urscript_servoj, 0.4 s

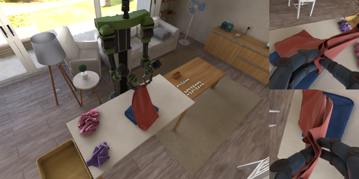R joints 5 14 137 37 -95 157, 531 -183 1143, 33 22 -92, -71 -59 -39, 0, tips 0 -2 144, 12 14 145, -12 14 146. L joints -11 2 131 64 -86 86, 507 -38 1120, 61 -51 -61, -45 -85 27, 0, tips 0 16 143, 12 0 145, -12 2 145. Torso joints 656. Base. Camera 1282 -689 2140, -56 36 -75, 50 87 5
servoj([0.0813, 0.2414, 2.3903, 0.6384, -1.6527, 2.7485]) # right
rq_move(255) # right
set_thumb([0.000, -0.002, 0.144]) # right
set_index([0.012, 0.014, 0.145]) # right
set_middle([-0.012, 0.014, 0.146]) # right
servoj([-0.1843, 0.0332, 2.2930, 1.1130, -1.5057, 1.5016]) # left
rq_move(255) # left
set_thumb([0.000, 0.016, 0.143]) # left
set_index([0.012, 0.000, 0.145]) # left
set_middle([-0.012, 0.002, 0.145]) # left
set_torso([0.656])
set_base([0.000, 0.000, 0.0000])

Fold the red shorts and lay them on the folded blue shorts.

servoj([0.1165, 0.1521, 2.4591, 0.6756, -1.6722, 2.7299]) # right
set_thumb([0.000, 0.025, 0.124]) # right
set_index([0.012, -0.009, 0.134]) # right
set_middle([-0.012, -0.010, 0.134]) # right
servoj([-0.2198, -0.0771, 2.3540, 1.0926, -1.4606, 1.4713]) # left
set_thumb([0.000, -0.013, 0.127]) # left
set_index([0.012, 0.021, 0.132]) # left
set_middle([-0.012, 0.025, 0.130]) # left
set_base([0.000, 0.000, -0.0003])
